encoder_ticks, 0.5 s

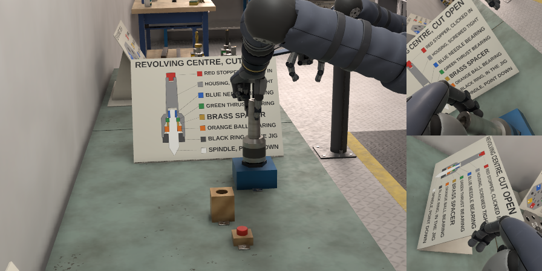R joints 70 60 -53 128 63 -91 53, 480 -219 218, 0 0 -100, 99 11 0, 47, tips 15 16 124, 24 78 126, 6 78 125, -10 40 66, -21 39 59. L joints 118 38 -119 111 92 -38 23, 511 61 184, 0 1 -100, -63 78 1, 21, tips 16 -29 124, 24 -64 125, 6 -65 125, -10 -42 56, -22 -42 51. Torso joints 689. Base. Camera -118 1423 609, 47 -83 -31, -87 -49 -3
2844,2725,1445,3506,2766,1018,2656,47,15,16,124,24,78,126,6,78,125,-10,40,66,-21,39,59,3388,2475,694,3314,3098,1621,2314,21,16,-29,124,24,-64,125,6,-65,125,-10,-42,56,-22,-42,51,689,0,0,2048

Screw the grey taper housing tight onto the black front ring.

2845,2724,1446,3504,2767,1017,2655,47,15,16,124,24,78,126,6,78,125,-10,40,66,-21,39,59,3206,2465,893,3107,3475,1395,1516,6,14,-42,120,23,-58,124,6,-59,123,-11,-43,56,-22,-42,51,688,0,0,2048
